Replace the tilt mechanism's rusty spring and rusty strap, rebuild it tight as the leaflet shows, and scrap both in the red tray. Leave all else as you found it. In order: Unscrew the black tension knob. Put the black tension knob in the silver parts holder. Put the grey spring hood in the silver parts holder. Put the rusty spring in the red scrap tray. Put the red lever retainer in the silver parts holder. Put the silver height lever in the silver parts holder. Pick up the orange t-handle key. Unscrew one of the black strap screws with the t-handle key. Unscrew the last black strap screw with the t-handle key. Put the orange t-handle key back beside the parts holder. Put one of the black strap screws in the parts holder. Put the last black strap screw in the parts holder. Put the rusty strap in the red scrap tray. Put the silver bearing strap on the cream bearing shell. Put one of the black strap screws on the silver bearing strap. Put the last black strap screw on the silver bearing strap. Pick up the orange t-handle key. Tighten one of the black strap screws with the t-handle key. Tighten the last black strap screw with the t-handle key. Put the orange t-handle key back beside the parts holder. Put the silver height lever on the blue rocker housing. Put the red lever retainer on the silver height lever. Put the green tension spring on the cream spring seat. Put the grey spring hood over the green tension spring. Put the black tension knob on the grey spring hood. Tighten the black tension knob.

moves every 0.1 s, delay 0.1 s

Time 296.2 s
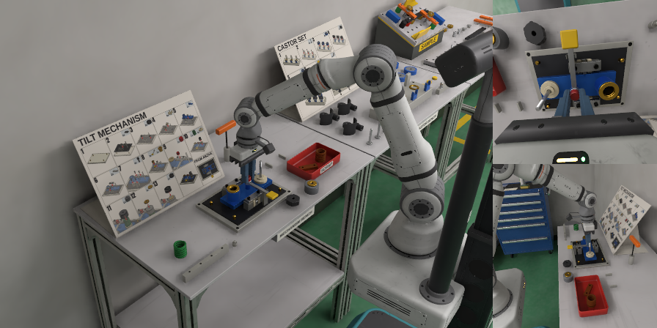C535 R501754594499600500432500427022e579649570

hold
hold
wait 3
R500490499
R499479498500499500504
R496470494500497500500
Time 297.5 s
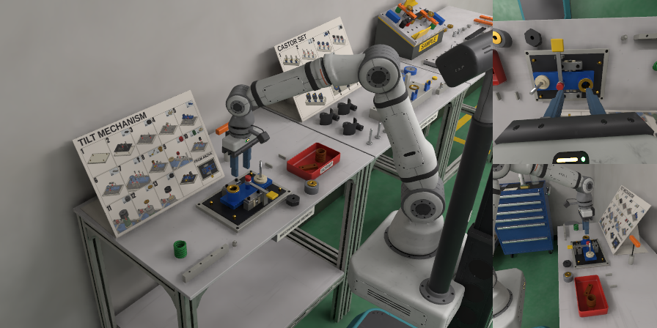C535 R492740582500600500440500420043e577650565

R469504458500490500500
R469504459500490500504
R468505459500490500500
R469505459499489501504
R469504459499489501500
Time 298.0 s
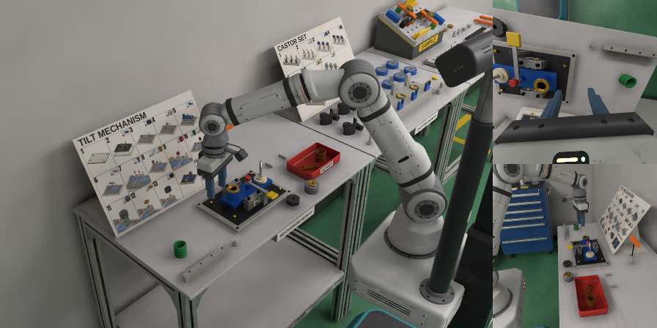C535 R475743559500600500455501410053e563658557

R469505459500490500500
R469506458500491500500
R470507459500491501500
R474515466499492501500
R479524473499494500500
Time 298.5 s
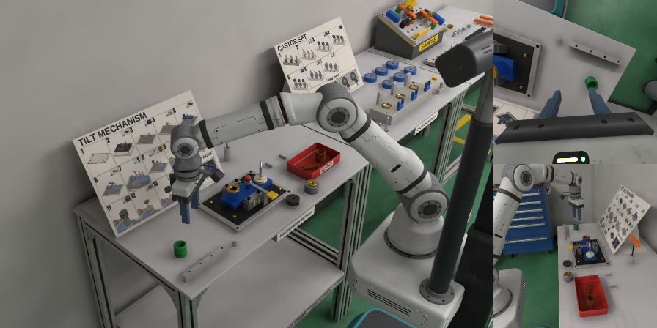C535 R459746538500600500472500404054e549670548

R487527484500496500500
R495525493500497501500
R499518498
R500511500
R500505500
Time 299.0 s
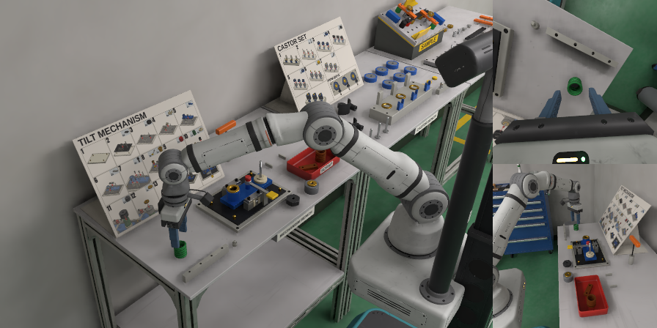C535 R454758531500600500478500402054e544676545

hold
hold
R500500500
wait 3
R500510500
R500520500
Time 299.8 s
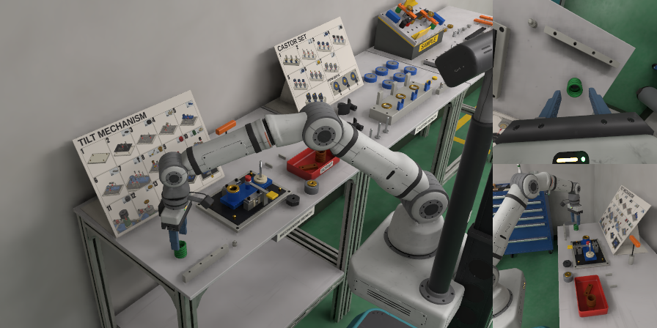C535 R455760531499600500478500402054e543677545

R500521500
R500514500
R500506500
hold
R500500500
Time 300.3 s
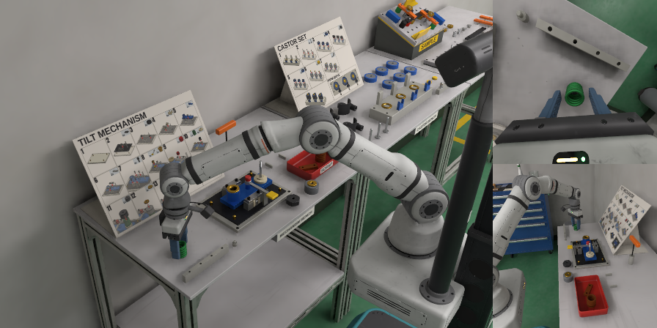C535 R454767531500600500478500402054e542679545

R500500500500500500470
hold
hold
hold
hold
hold
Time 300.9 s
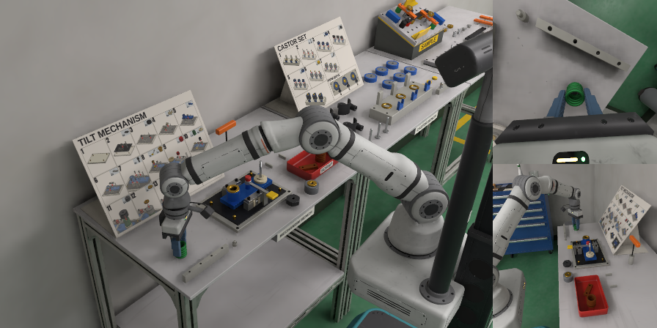C535 R454767531500600500478500402034e542679545

hold
hold
R501489501
R502477503500501500500
R508465510500503500500
R515462519500505500500
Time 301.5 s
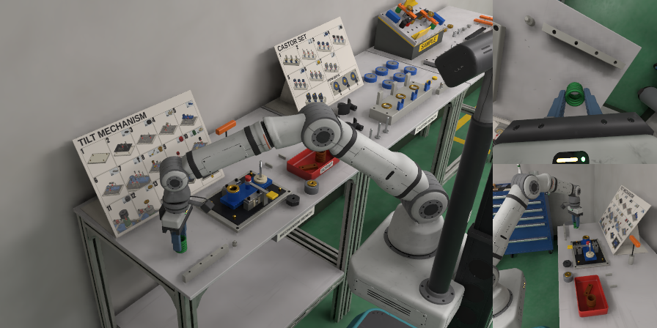C535 R456759533500600500476500403034e545675546

R524467529500506500500
R530476537500507500500
R532481541500507499500
R532483541500508499500
R532484541500509499500
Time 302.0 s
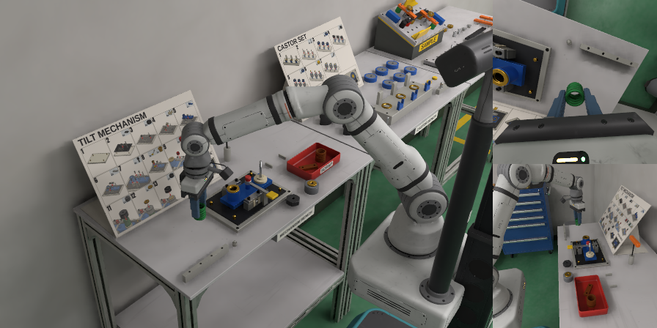C535 R471746552500600499464499407034e560660555

R533484541500509500500
R532483541501509500500
R533483541501509499500
R532483541500509499500
R532483542500509500500
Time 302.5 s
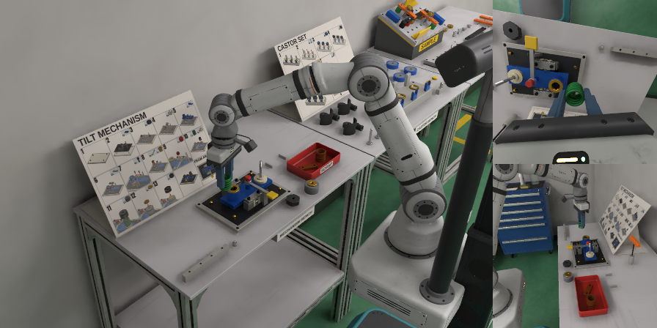C535 R488737575500600499449499414034e576650563

R533483542500509500500
R533484541501509499500
R532485541501508499500
R530488539500507500500
R526499533500505500500
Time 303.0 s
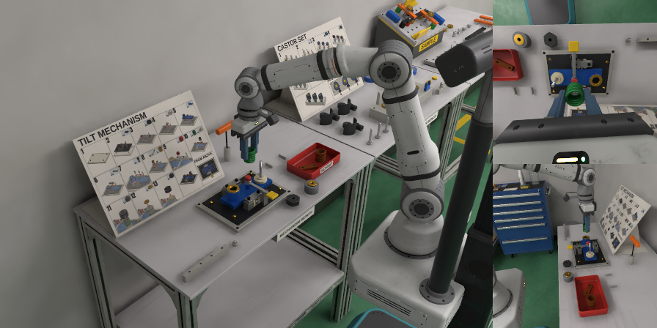C535 R505729597499600499436499423034e590645568

R520513525501504499500
R511531514501503499500
R504542506
R501541502500501500500
R500532501
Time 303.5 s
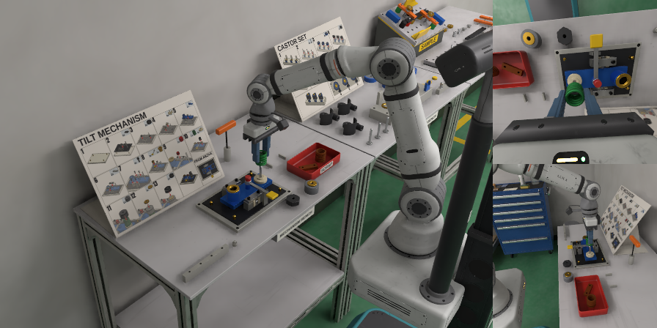C535 R510745604500600500432500426034e588646571

R500521500
R500512500
R500505500
hold
hold
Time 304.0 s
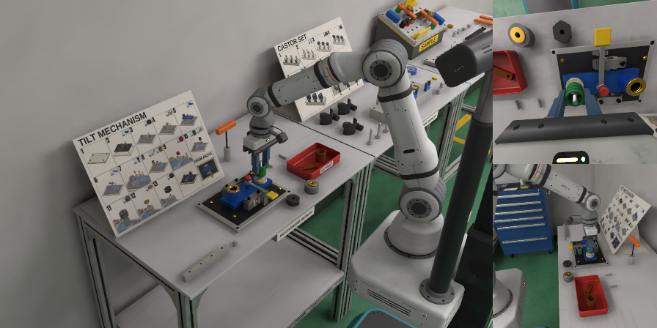C535 R510752604500600500432500426034e585647572

R500500499
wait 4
R500501500
R500502500
R500504500
R500505500
R500506500
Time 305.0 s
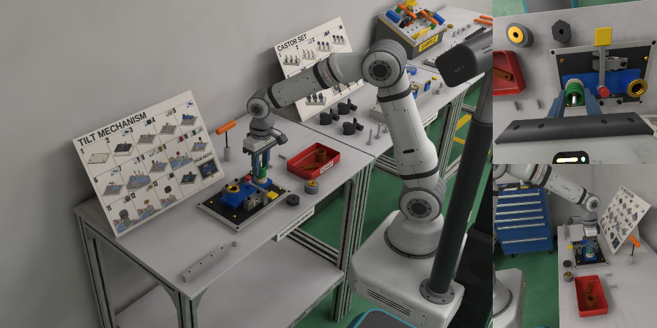C535 R510753604500600500432500426034e584647572

R500505500
R500506500
R500500500500500500500
hold
hold
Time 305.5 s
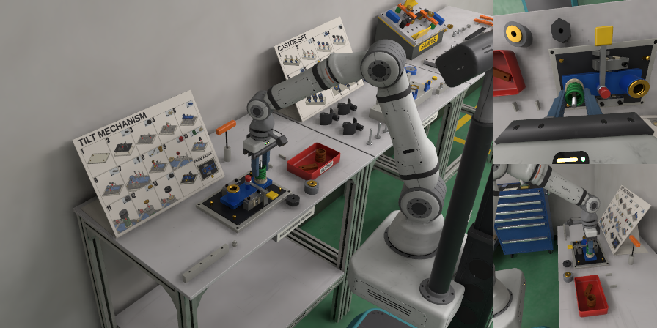C535 R510754604500600500432500427034e584647572

hold
hold
hold
R501500500500500500517
hold
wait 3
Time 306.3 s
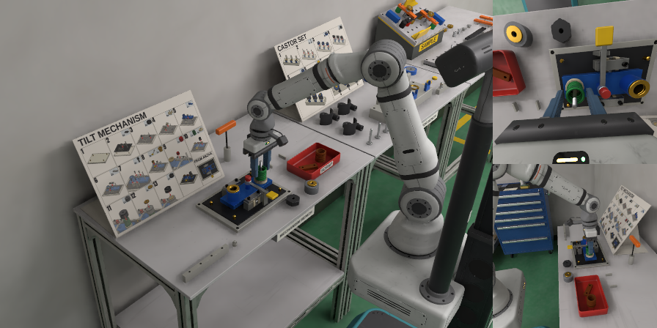C535 R510754604499600500432500426051e584647572

hold
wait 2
R500490500
R500479500
R501466500
R502459500500501500503
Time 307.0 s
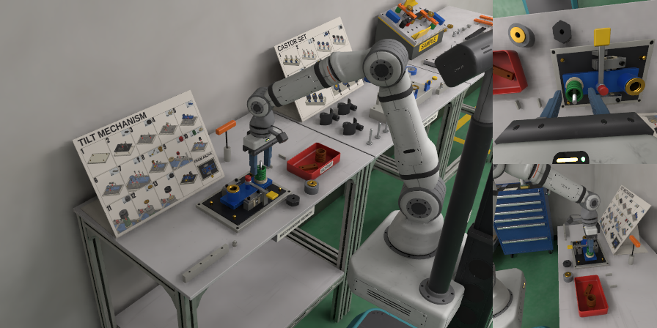C535 R511748604500600500432500426051e588646571

R509463499500502500500
R518474499499503500505
R530492500499505499500
R539506500500506499503
R544515500500507500500
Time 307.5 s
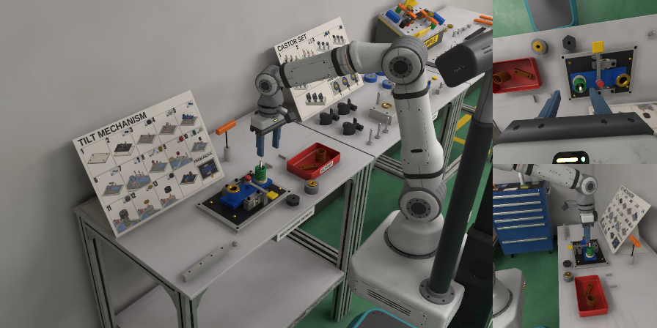C535 R520735604500600500428500431059e600642567

R547518499500508500503
R547520499500508500500
R545522499500507499500
R538528500500507499500
R529534500500506500500
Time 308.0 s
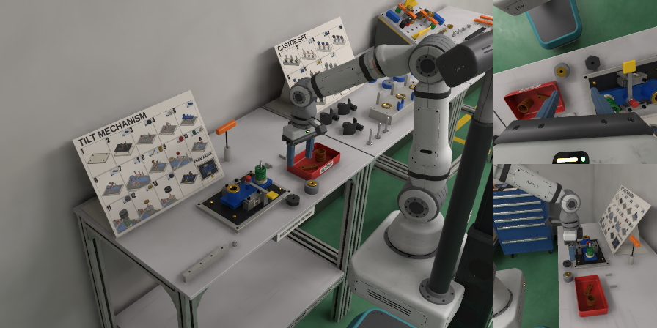C535 R544746604500600500419499441062e613640562

R517533500500504500500
R508526500500503499500
R502518500
R501512500
hold
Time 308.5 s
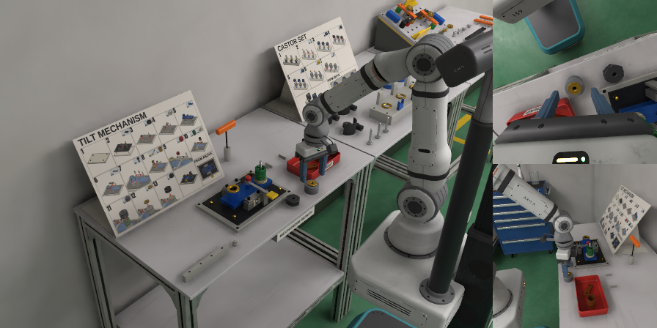C535 R551760604500600499416500446062e609640565

hold
hold
hold
hold
R499511500
R499520501
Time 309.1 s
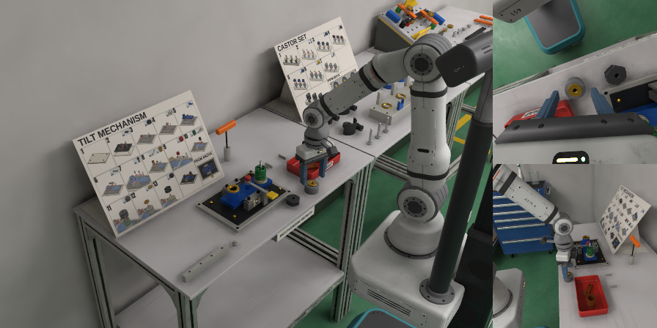C535 R551762604500600500416500446062e608640566

R500520501
R501514500
R501507499
hold
hold
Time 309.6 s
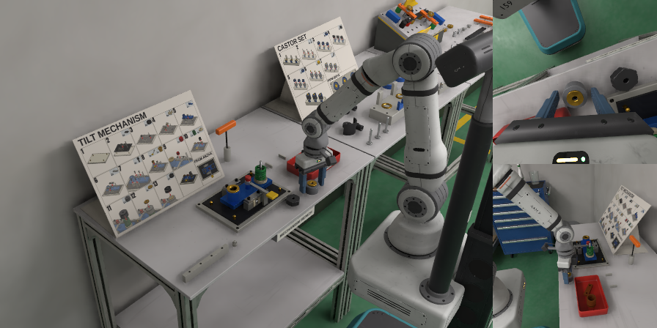C535 R551769604500600500416500446062e603642569

R500500500501500501473
hold
R500500500500500500500
hold
hold
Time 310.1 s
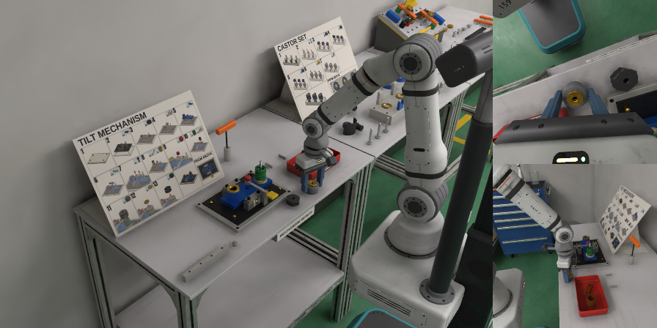C535 R551769604500600500416500446044e603641569

hold
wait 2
R499490500
R498478500500499500500
R493467500500497500500
R485461500500496500500
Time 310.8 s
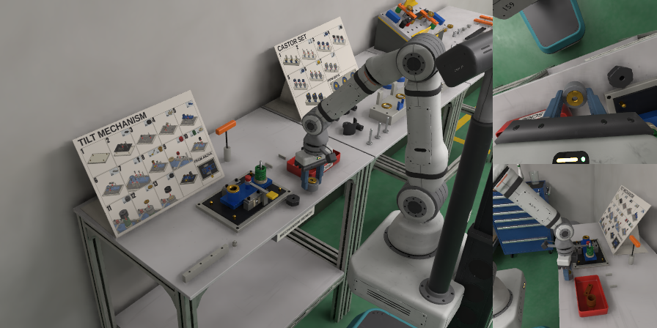C535 R550763604499600500416500445044e608640565

R474461500500494500500
R466465500500493500500
R460469501500493500500
R458471501499493500500
R458472500499493500500
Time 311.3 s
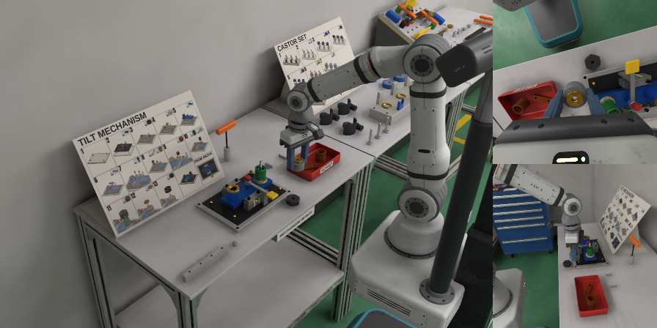C535 R534744604500600500423500436044e605641565

R459473500500493500500
R462478500500494500500
R466487500500495501500
R474503501500496501500
R483518500500497500500
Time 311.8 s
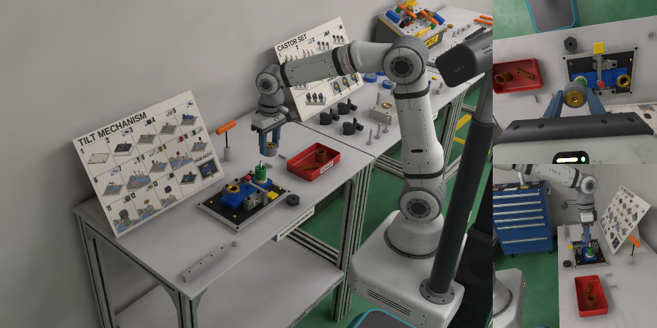C535 R514733604500600500431500428044e593644569

R492525500500498500500
R498524501
R501517500
R500510500
R500505500
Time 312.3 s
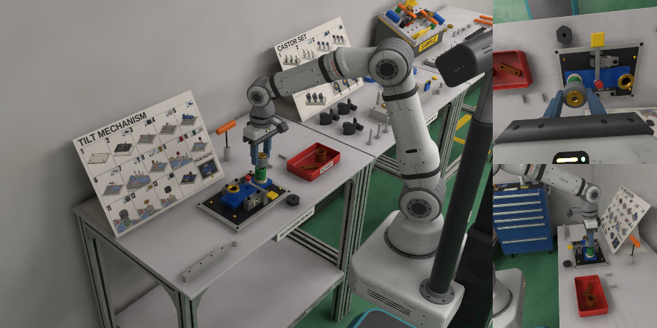C535 R510744604500600500432500426044e588646571

hold
hold
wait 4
R500500500
R500501500
R500503500
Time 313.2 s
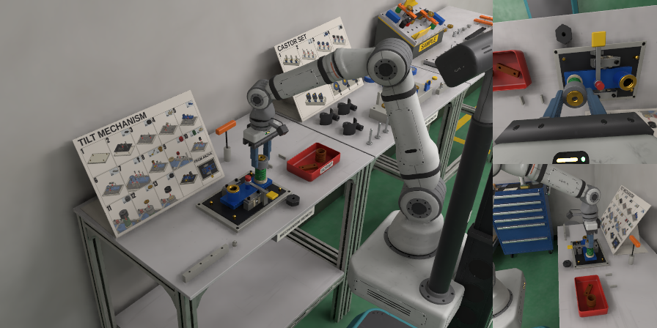C535 R510745604500600500432500426044e588646571

R500504500
R500505500
R500505500
R500506500
R501506500
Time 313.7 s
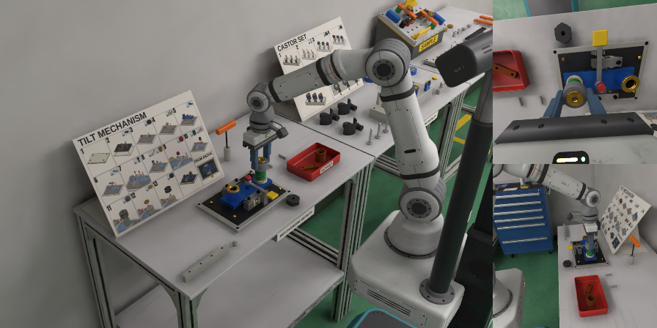C535 R510748604500600500432500426044e586646572

R501505500
R500505500
R500506500
R500506500
R500505500
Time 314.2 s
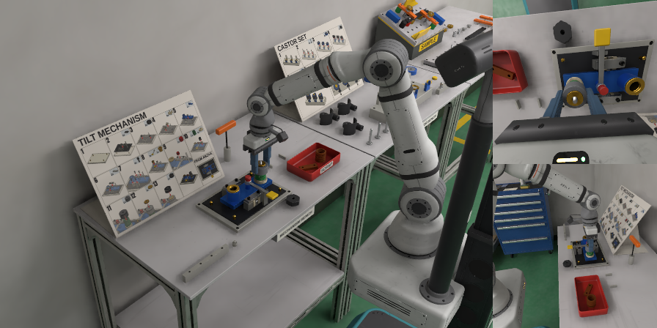C535 R510751604500600500432500426044e585647572

R500505500
R500504500
hold
hold
R500501500500500500516
R500500500
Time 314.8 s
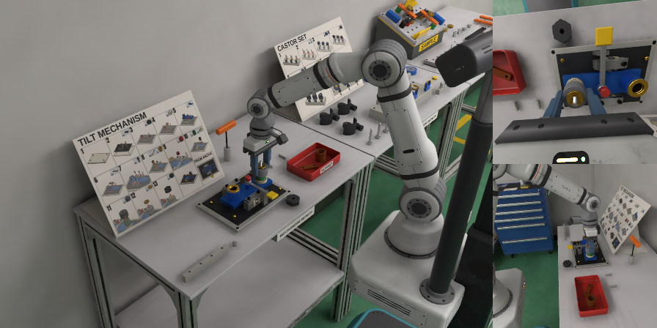C535 R510753604500600500432500426044e585647572

hold
hold
hold
hold
hold
R500489500
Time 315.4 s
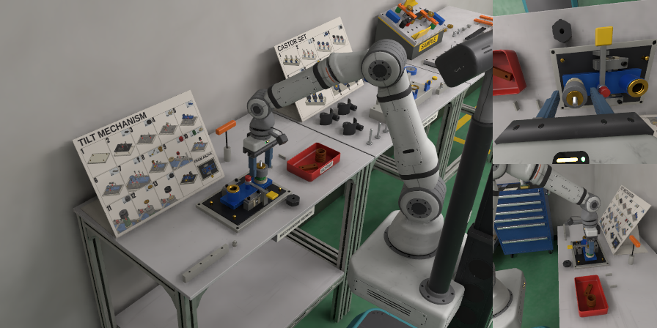C535 R510753604500600500432500426060e585647572

R500477499500498500500
R501468499500491500500
R503466498500482500500
R508472495500471500500
R513483491500463500500
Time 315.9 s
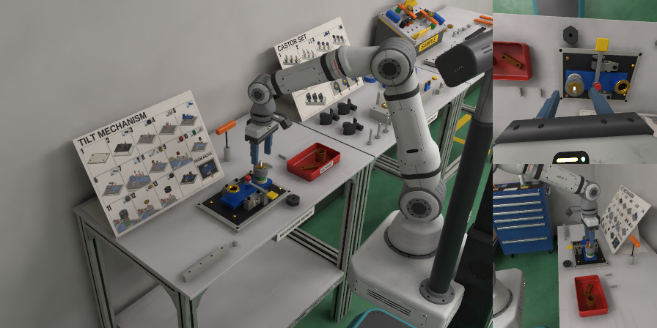C535 R512738603499600500454500411060e592644569

R515496489500459500500
R515504489500459500500
R514508490501459500500
R513509491501459500500
R513509491500459499500
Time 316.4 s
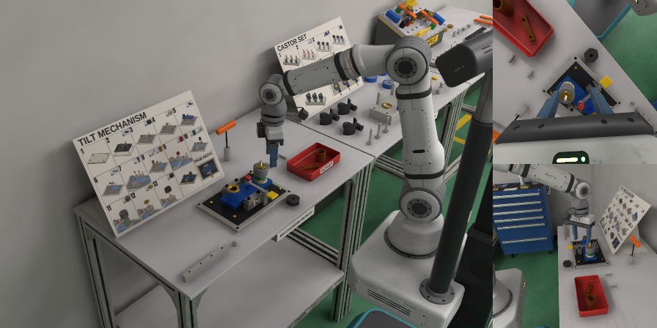C535 R520740598499600500527500404060e599642566

R512508492500459499500
R512508492500459500500
R512509492500459500500
R512509491500459500500
R512509491500459500500
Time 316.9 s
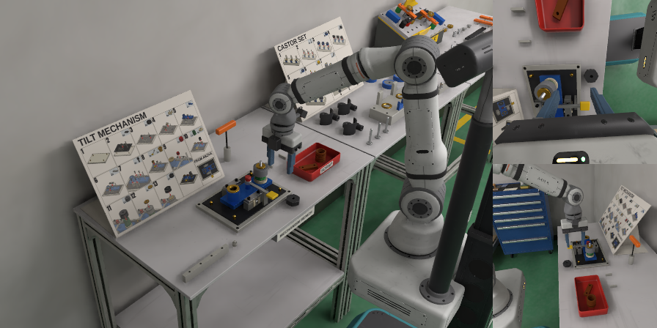C535 R526744593500600500586500450060e603641564

R512509492500459500500
R512509492500459500500
R511512492500460500500
R511514492500460500500
R509517493500459500500
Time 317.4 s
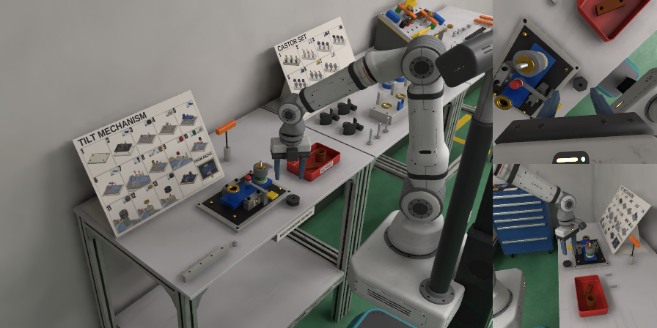C535 R532750589500600500597500523060e606641562

R508519495500459500500
R506522496500462500500
R504523498500468500500
R502519499500481500500
R500512500500493501500
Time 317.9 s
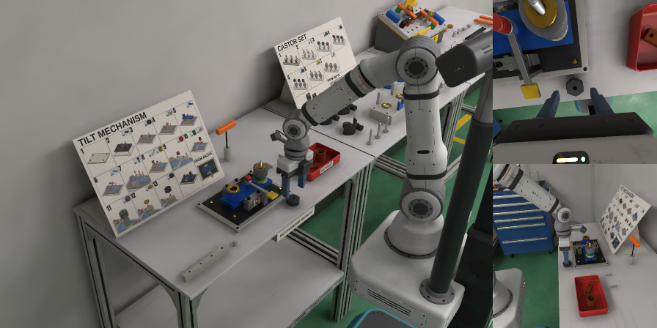C535 R535761587500600500567500574060e601641564

hold
R500501500
R500500500
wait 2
R500509500
R500519500
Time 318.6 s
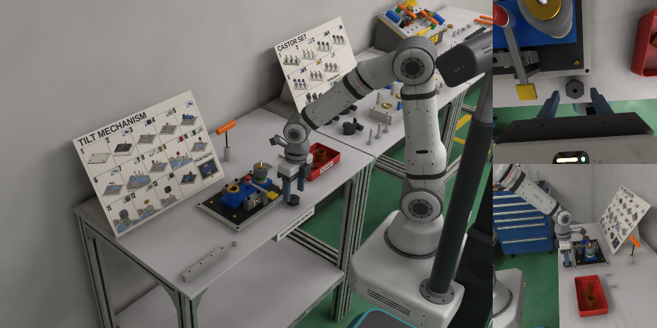C535 R535763587499600500566501575060e600642564

R500520500
R500514500
hold
R500502500
hold
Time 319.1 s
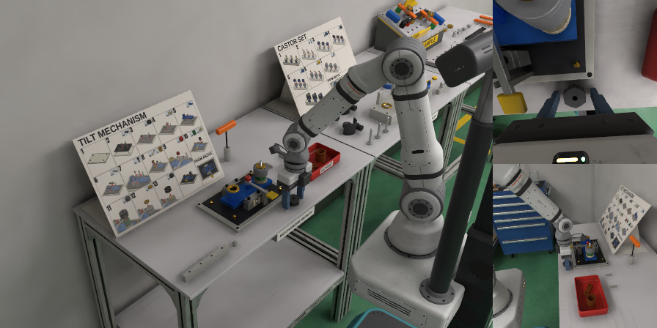C535 R535771587499600500566501575060e595643566

R500500500500501500470
hold
hold
hold
hold
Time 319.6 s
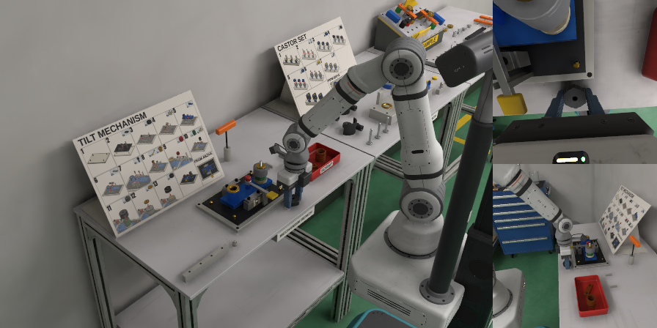C535 R535771587499600500567501574039e595643566

hold
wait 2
R500490500
R499479501501499500500
R495467504501498500500
R489460508500497499500
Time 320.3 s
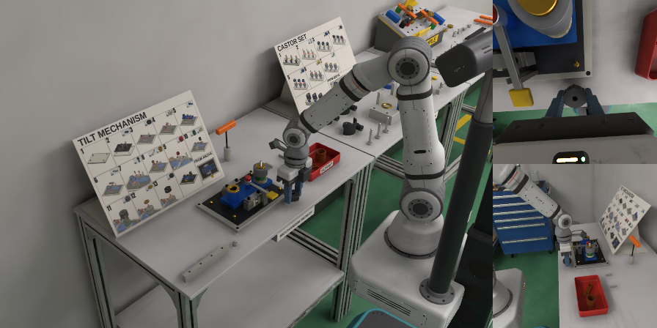C535 R534763588499600501566500575039e600642564

R482459513499497499500
R476461517500497500500
R472464519500496500500
R471465520500496500500
R472468520500496500500
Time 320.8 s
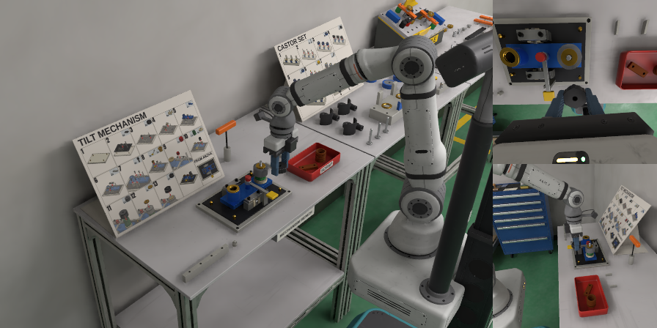C535 R521742596500600500561500579039e599642566

R474472518500496500500
R478484515
R483497512500499500500
R489510508500499500500
R495517504
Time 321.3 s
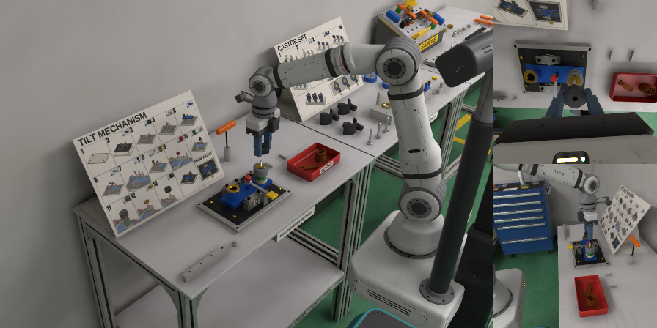C535 R511736604500600500557500582039e591645570

R499516501
R500511500
hold
hold
R500500500
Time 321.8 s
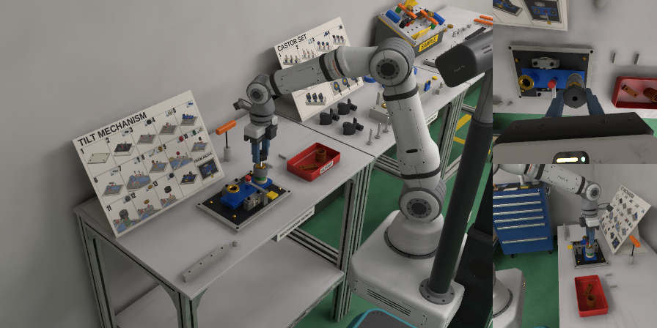C535 R510741604500600500557500582039e589645571

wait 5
R500501500
R500503500
R500504500
R500505500
R500506500
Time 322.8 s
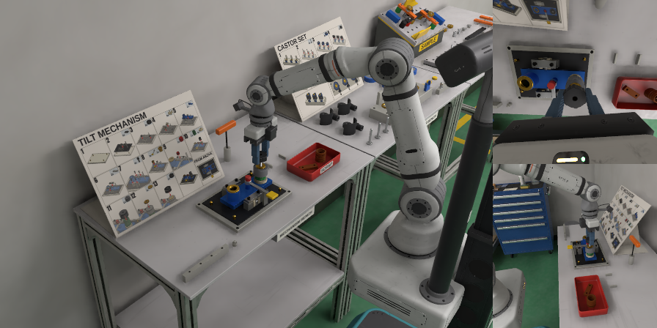C535 R510743604500600500557500582039e588646571

R500506500
R500506500
R500505500
R500504500
R500503501
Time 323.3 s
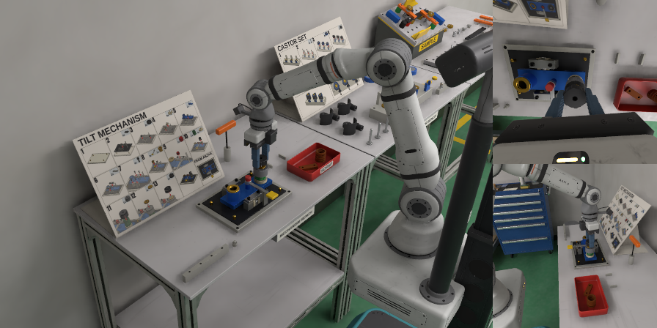C535 R510746604500600500557500582039e587646571

hold
hold
R500502501501523500500
R500501501500546500500
R500501501500556501500
R500501501501557500500
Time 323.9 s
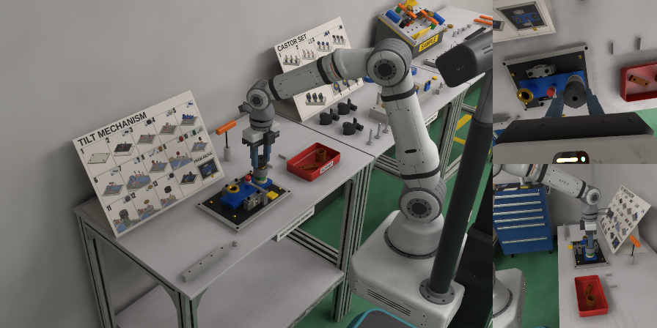C535 R510746604500600500586500551039e587646571

R500501501500558500500
R500501501500558500500
R500501501500557500500
R499501501500557500500
R499501501500558500500
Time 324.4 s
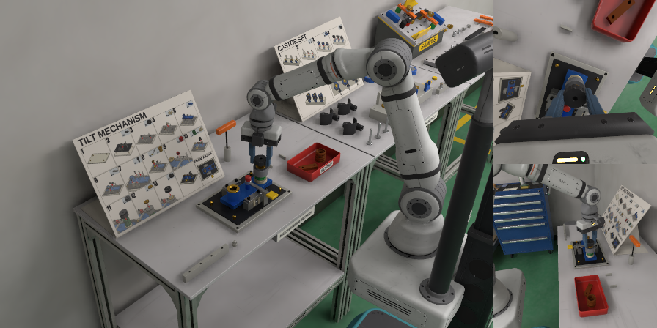C535 R510746604500600500587500451039e587646571

R499501501500558500500
R499501501500557500500
R499501501500557500500
R499501501500558500500
R499501501500558501500
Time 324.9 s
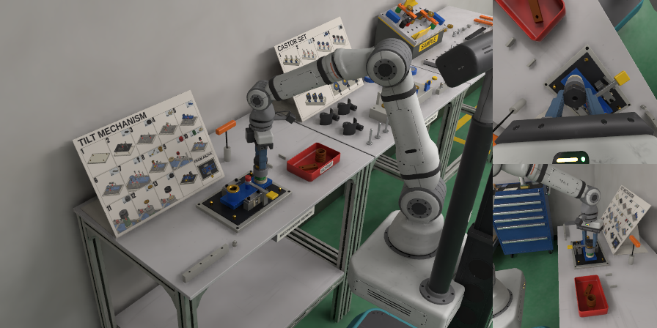C535 R510746604500600500500500400039e587646571

R499501501500558501500
R499501501500557501500
R499501501500557501500
R499501501500558501500
R499501501500558501500
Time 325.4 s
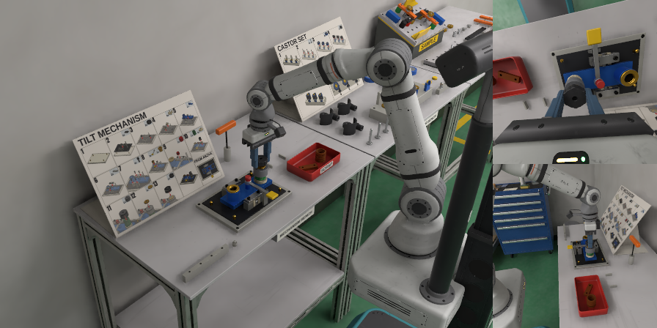C535 R510746604500600500413500451039e587646571

R499501501500557501500
R499501501500557501500
R499501501500558501500
R499501501500558501500
R500501501500558501500
